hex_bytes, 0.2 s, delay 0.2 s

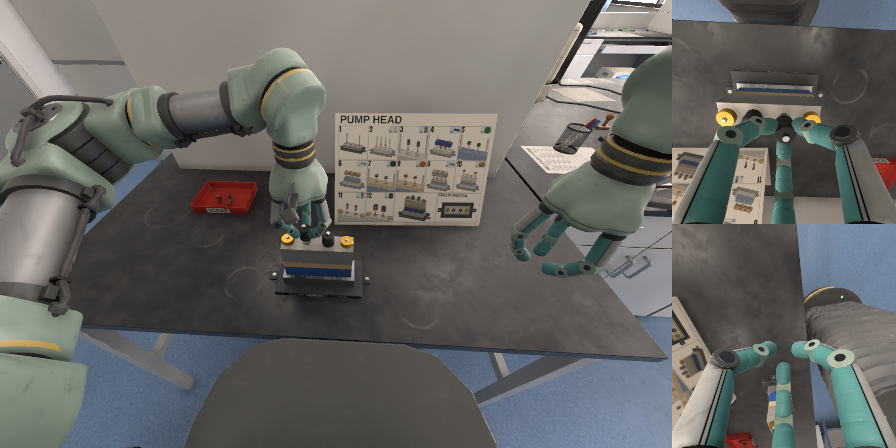R 305 293 223, 0 100 0, -68 0 -73, 21, tips 0 -18 147, 16 10 146, -16 9 147. L -59 338 324, 0 100 0, -87 0 -48, 18, tips 0 19 146, 14 -8 146, -14 -8 146. Base. Head 3 45. Camera 1332, 0 71 70, 100 0 0

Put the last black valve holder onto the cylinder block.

800800800800800800DA78008008008008008008008008007FA7FC809800800800F9B800800800800800800800800800800800800800800
